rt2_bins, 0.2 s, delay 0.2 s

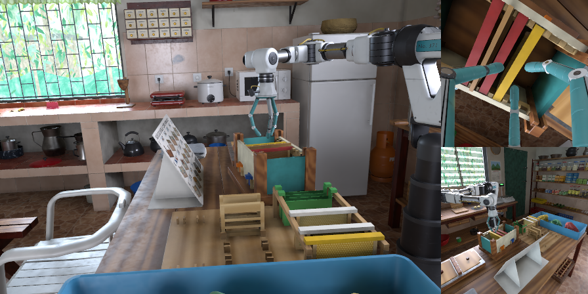R 371 -443 197, 2 3 -100, -21 -98 -3, 38, tips 0 -26 199, 22 13 200, -22 13 200. Base. Camera 1018 672 496, -36 -90 -26, -92 38 -4

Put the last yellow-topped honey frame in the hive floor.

0 138 165 125 127 130 126 199 128 128 128 128 128 128 128 128 128 128 128 128
